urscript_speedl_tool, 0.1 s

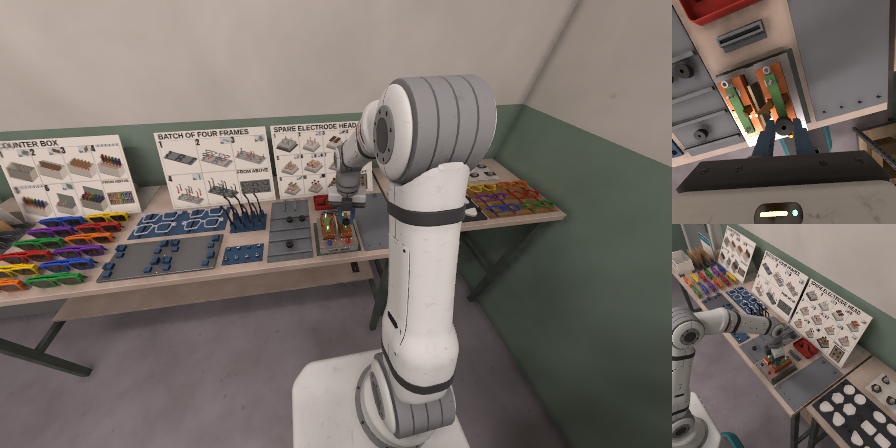R 34 516 544, 0 100 0, 100 0 -7, 25. Base. Camera 616, 0 70 71, 100 0 0

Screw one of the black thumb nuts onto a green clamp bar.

speedl(in_tool([0.000, -0.005, 0.021, 0.00, 0.02, 1.00]), a=5)
rq_move(219)
set_base([0.000, 0.000, 0.00])
